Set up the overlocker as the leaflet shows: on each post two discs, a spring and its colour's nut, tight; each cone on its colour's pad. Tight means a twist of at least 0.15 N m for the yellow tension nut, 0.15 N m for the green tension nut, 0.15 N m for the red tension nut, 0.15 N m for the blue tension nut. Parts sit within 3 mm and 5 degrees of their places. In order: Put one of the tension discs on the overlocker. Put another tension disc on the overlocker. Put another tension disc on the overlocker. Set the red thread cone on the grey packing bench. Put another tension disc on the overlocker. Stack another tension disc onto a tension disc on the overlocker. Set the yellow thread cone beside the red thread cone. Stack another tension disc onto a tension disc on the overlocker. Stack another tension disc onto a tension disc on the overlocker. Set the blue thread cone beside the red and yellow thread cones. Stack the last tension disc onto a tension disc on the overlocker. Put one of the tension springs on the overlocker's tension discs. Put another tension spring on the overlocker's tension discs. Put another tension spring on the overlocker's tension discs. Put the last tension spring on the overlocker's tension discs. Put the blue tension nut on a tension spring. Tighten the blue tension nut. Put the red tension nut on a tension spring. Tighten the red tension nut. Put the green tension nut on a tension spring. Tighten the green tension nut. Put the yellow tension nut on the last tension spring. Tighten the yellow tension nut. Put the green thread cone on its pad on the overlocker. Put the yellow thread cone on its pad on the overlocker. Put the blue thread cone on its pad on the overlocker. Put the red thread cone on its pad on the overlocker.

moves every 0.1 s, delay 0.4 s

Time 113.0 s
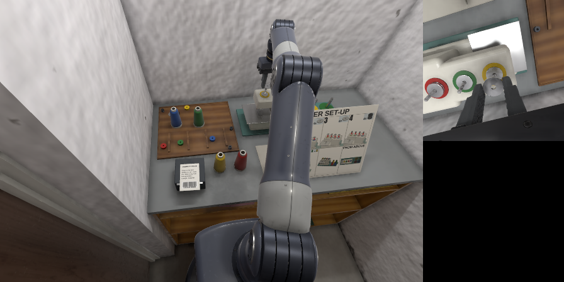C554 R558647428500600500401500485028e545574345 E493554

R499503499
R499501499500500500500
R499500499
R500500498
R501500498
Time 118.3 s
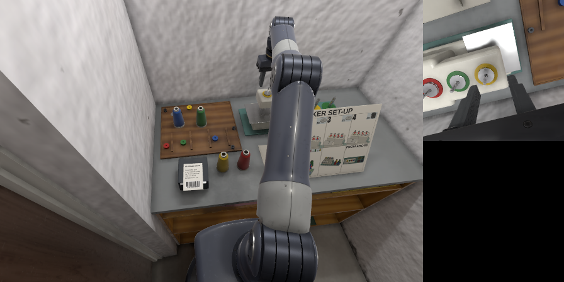C554 R556646428500600500401500485042e543574345 E493554

B500529500
B500514500
hold
hold
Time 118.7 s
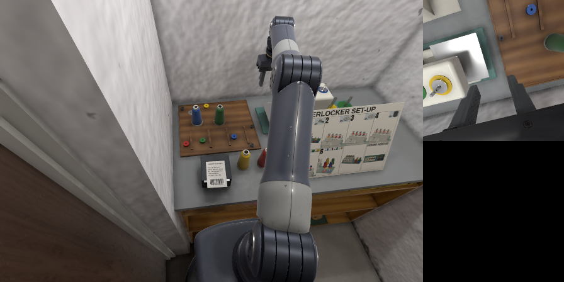C554 R557645428500600500401500485042e545574345 E493554

hold
hold
R493496499
R483494499500501500516
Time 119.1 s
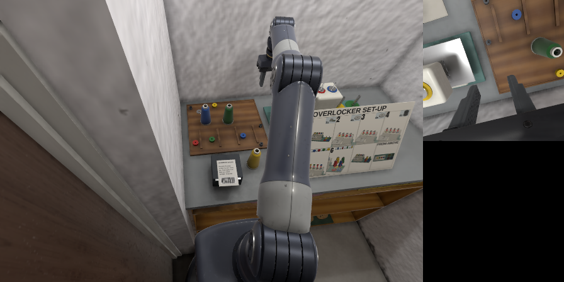C554 R557645428500600500401500485042e545574345 E493554

R469497498500503500500
R458503497500505500500
R451507498500506500500
R448509499500506500500
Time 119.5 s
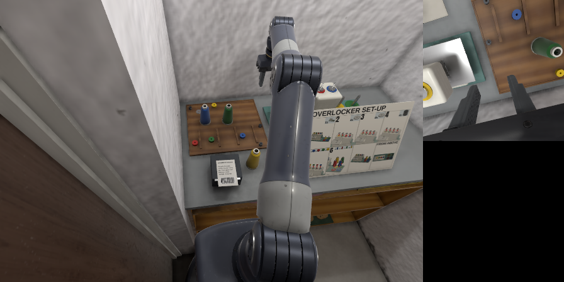C554 R556645428500600500401500485042e544573345 E493554

R447512498500507500500
R449514497500507500500
R451516497500506501500
R452518498500506501500
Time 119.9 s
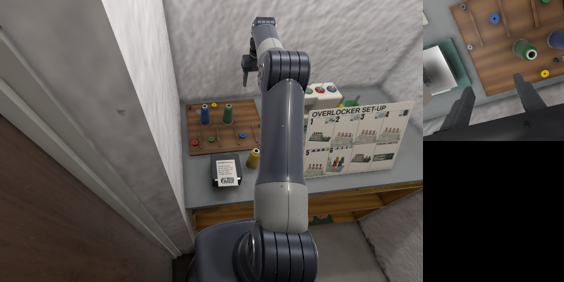C554 R539646427500600500400500492058e536571344 E493554

R452521498500507500500
R453525497500507500500
R458528497500506501500
R466529498501504501500
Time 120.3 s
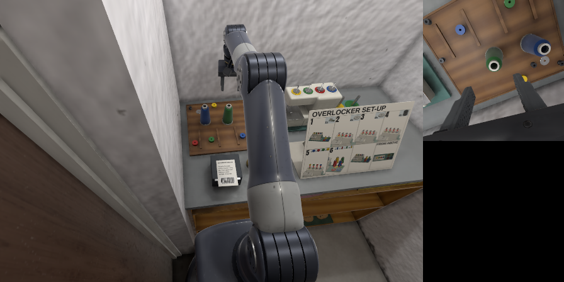C554 R516652427500600500400500502058e525573345 E493554

R480525498501502500500
R492518499500501500500
R498509500
hold
